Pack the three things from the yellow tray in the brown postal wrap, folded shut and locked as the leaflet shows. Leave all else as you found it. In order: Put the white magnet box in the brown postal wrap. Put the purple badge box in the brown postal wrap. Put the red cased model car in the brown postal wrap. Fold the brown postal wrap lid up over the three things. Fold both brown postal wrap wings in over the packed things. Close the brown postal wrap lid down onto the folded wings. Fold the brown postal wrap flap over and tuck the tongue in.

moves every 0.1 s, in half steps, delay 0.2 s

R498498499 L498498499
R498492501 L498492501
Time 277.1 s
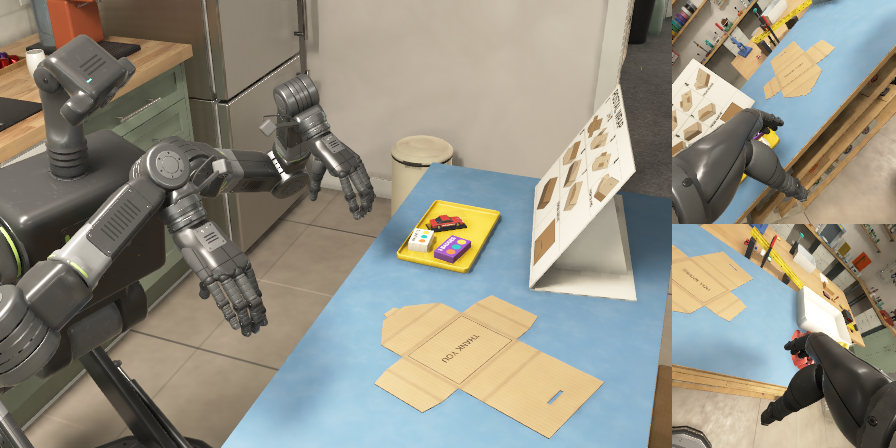C530 R456674490500600500577500436096t515488623i521606624m504606625r487607622l472604602e394649443 L494687593500600501424500565096t515512623i521394624m504394625r487393622l472396602e463699655

R496480501e491472505 L496482501e501490498
R494466502499500498500e481448507 L496466501499500498500e499476496
R494450502e476430509 L494452502e496460499
R494444502e478430510 L494442502e499448502
R496438499e481428514 L498436499e503440503
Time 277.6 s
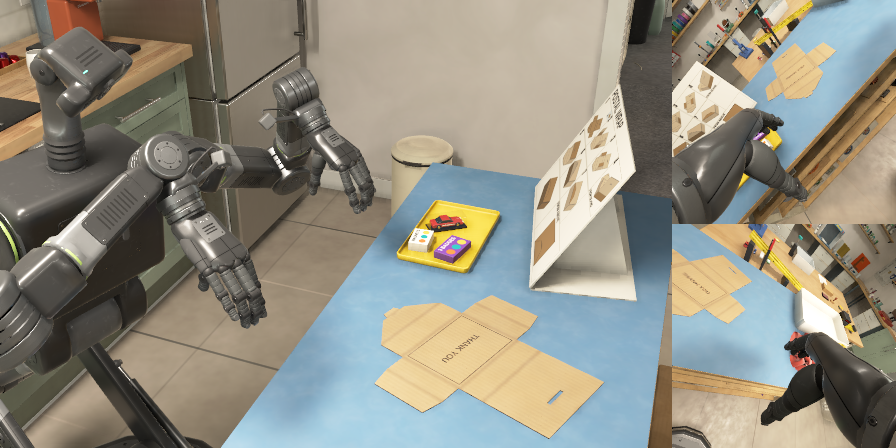C530 R455669491500600499577499436096t515488623i521606624m504606625r487607622l472604602e393644444 L494683593500600500424500565096t515512623i521394624m504394625r487393622l472396602e464697654

R498444499e482434511 L499444498e499444502
R499448498e484440511 L499448498e495450504
R499450498e486440510 L498450499e493450504
R499452498e486442510 L498450499e495450504
R499456496e488446508 L498454499e495454504
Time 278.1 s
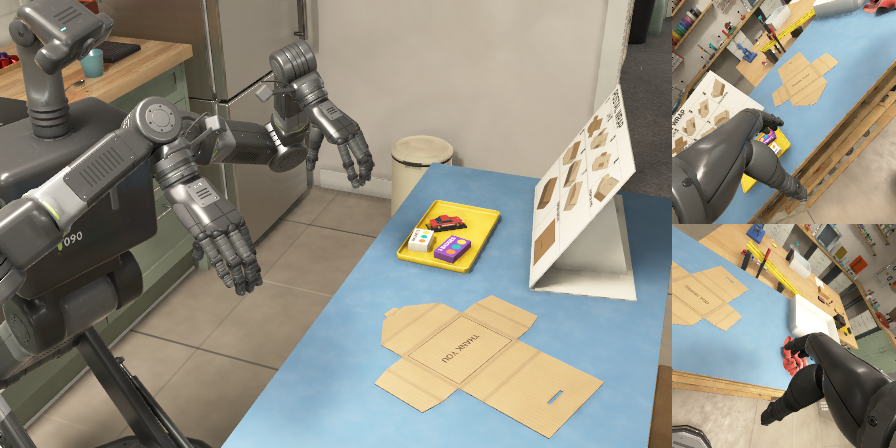C530 R455655491500600500577500436096t515488623i521606624m504606625r487607622l472604602e387627447 L494669593500600500424500565096t515512623i521394624m504394625r487393622l472396602e463683655

R499456496e490450507 L499454498e497456503
R499456496e490450509 L499454498e496454501
R499456498e492450509 L499454498e496456501
R499458498e492448509 L499456496e498456499
R499462498e493452506 L499460496e495462497
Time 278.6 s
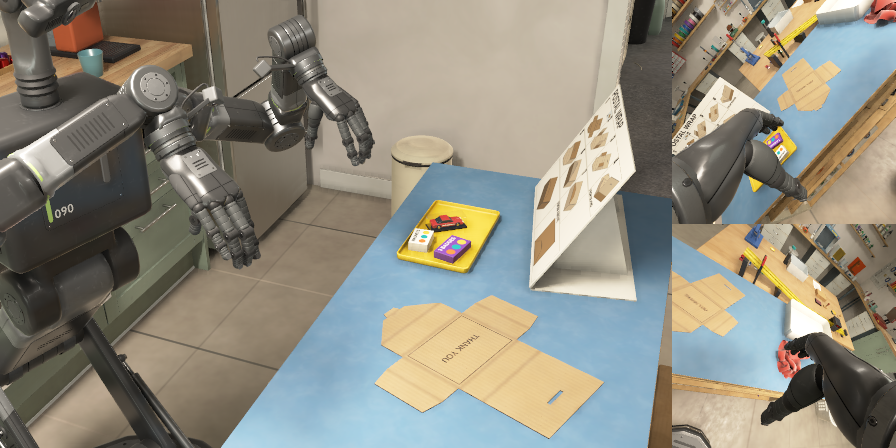C530 R455644491500600500577500436096t515488623i521606624m504606625r487607622l472604602e384614449 L494658593500600500424500565096t515512623i521394624m504394625r487393622l472396602e463671656

R499474498e495460504 L499472498e493474496
Re499476502 L499486498500500500500e495490495
R498498499501500502500
hold
R499496498
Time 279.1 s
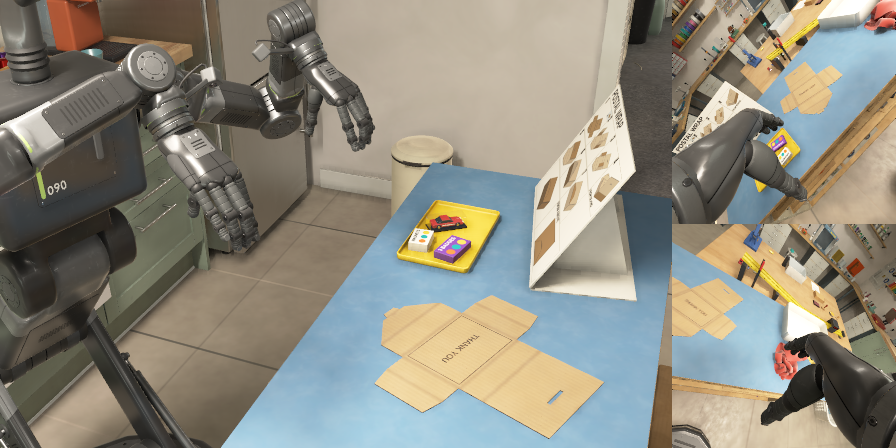C530 R455638490500600500577500436096t515488623i521606624m504606625r487607622l472604602e382604450 L494651593500600500424500565096t515512623i521394624m504394625r487393622l472396602e461663655

hold
hold
B503502504
B512510518
B523520535
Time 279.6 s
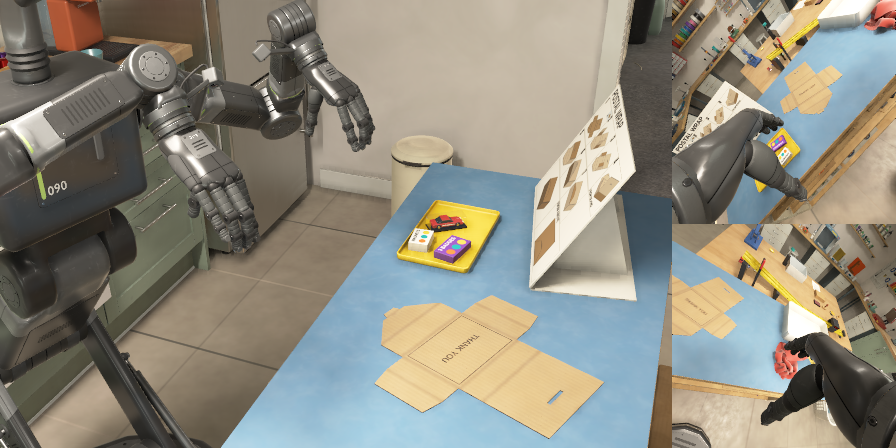C530 R456638490499600500577500436096t515488623i521606624m504606625r487607622l472604602e382604450 L494651593500600500424500565096t515512623i521394624m504394625r487393622l472396602e462663655

B533529551
B539534560
B541536563
B539535560
R490494501500500498500 L492496501500500500500 B532528550
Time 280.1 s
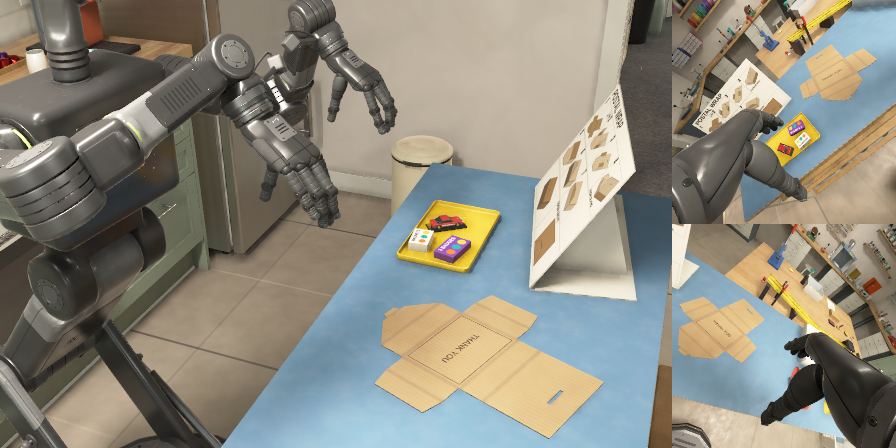C530 R482638503499600500585500447096t515488623i521606624m504606625r487607622l472604602e415604453 L506651610500600501415500553096t515512623i521394624m504394625r487393622l472396602e465663668

L488494499 B522519534
B510509516
hold
hold
hold
